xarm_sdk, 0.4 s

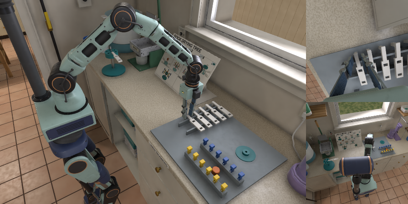R 532 -247 56, 0 0 -100, 100 0 0, 30. Base. Camera -38 -853 793, 40 67 -63, 86 -52 0
arm.set_servo_cartesian([532.1, -247.0, 55.9, -179.8, 0.0, 89.9])
arm.set_gripper_position(185)
base.move(0.0, 0.0, 0.0)

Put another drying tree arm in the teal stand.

arm.set_servo_cartesian([531.6, -247.8, 55.9, -179.8, 0.0, 89.9])
arm.set_gripper_position(0)
